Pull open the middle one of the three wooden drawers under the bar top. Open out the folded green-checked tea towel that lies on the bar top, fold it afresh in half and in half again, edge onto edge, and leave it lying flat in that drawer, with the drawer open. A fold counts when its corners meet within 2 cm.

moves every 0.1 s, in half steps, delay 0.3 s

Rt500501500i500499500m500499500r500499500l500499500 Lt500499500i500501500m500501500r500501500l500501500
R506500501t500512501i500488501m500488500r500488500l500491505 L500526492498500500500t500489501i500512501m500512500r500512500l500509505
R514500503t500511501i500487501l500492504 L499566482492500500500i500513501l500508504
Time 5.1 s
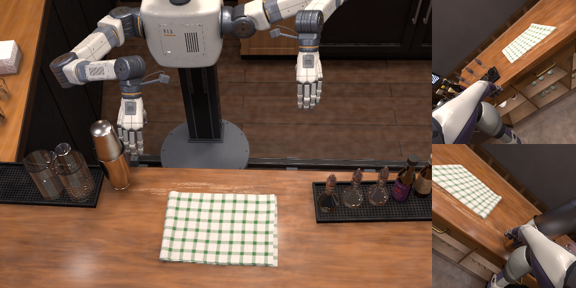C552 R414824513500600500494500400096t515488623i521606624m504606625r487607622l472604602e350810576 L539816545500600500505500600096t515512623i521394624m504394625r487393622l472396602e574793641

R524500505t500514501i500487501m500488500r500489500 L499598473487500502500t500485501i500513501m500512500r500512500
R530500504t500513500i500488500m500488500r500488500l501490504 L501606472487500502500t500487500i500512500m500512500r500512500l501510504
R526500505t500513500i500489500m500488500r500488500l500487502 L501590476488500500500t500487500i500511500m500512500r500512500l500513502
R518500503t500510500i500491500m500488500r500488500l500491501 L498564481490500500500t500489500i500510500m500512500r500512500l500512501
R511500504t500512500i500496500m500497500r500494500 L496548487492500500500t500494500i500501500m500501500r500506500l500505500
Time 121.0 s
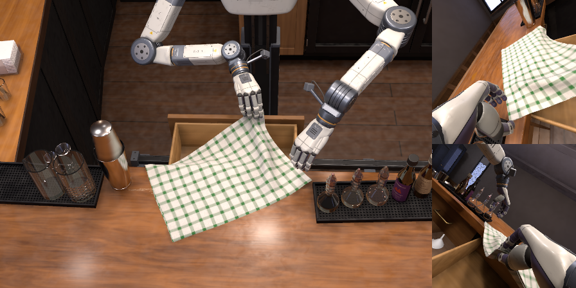C552 R504837544517581444523441423000t517540625i521555627m505552626r487547622l472549609e410825611 L536828490500600500579500561044t515482624i521423625m504422625r488423622l472420609e606775567

L497546493
L498526498
L500514498
L500512500
L500508500
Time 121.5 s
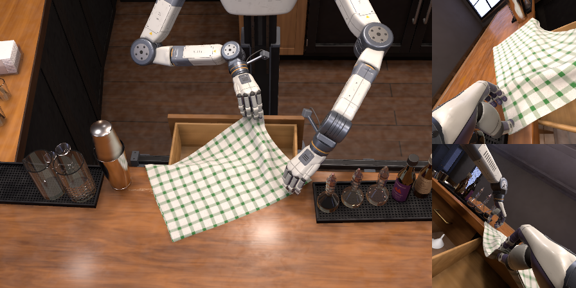C552 R504837543517581444523441423000t517540625i521555627m505552626r487547622l472549609e410825611 L532845482500600500585500553042t515482625i521424625m504424625r488423622l472421609e592785563

hold
hold
hold
hold
hold
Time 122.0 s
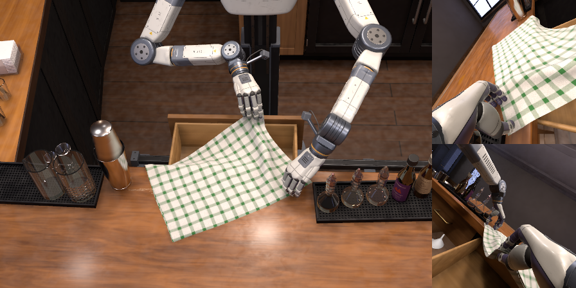C552 R504837543517581444523441423000t517540625i521555627m505552626r487547622l472549609e410825611 L532846481500600500585500553043t515483625i521424625m504424625r488423622l472421609e591786563

Lt500494500i500505500m500505500r500505500l500505500
L498504500
L496504499r500505500l500505500
L494504497t500495500i500505500m500504500r500505500l500505500
Lt500495500i500505500m500504500r500505500l500505500
L496504497t500495499i500505500m500504500r500505500l500505500
L496504497t501494499i500505500m500504500r500505500l500505500
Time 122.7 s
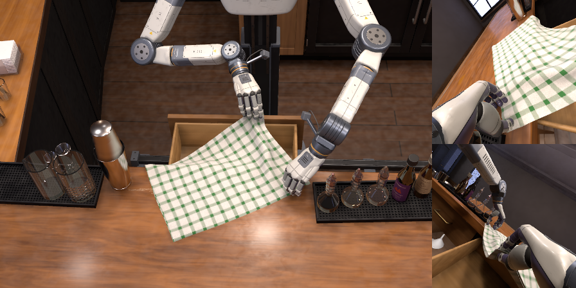C552 R504837543517581444523441423000t517540625i521555627m505552626r487547622l472549609e410825611 L531846481500600500585500553034t515478625i521429625m504429625r488429622l472426609e591786563

L496504497t501494500i500505500m500504500r500505500l500505500
L496504497i500505500m500504500r500505500l500505500
Lt500496500i500506500m500504500r500505500l500505500
L498504498t500495500i500506500m500504500r500505500l500505500
L496504497t500495500i500506500m500504500r500505500l500506500
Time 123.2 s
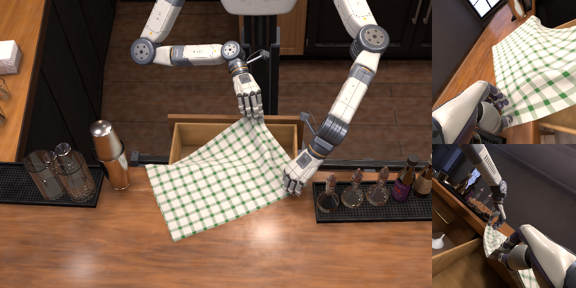C552 R504837543517581444523441423000t517540625i521555627m505552626r487547622l472549609e410825611 L530846481500600500585500553020t515471625i521436626m504436625r488438622l472435609e589786562

L496504497t500495500i500507499m500505500r500505500l500506500
Lt500495499i500507499m500505500r500505500l500506500
L498502498t500494499i500507499m500505500r500505500l500506500
L496502497t500495500i500505500m500505500r500506500l500506500
L496500497t500495500i500505500m500505500r500506500l500505500
